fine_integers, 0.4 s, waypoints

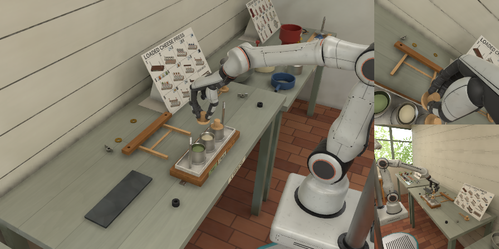R 535 -89 1003, 0 -1 -100, 98 -20 1, 14, tips 21 48 177, 34 83 178, 9 84 178, -15 61 80, -31 59 72. Camera 95 1032 1772, 34 -75 -56, -91 -41 0
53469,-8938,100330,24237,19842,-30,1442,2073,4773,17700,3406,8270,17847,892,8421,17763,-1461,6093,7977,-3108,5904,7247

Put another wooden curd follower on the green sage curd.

51412,298,98323,23713,20667,31,33,2332,6071,17368,3231,7458,17572,874,7931,17565,-1495,6141,7940,-3007,5836,7249
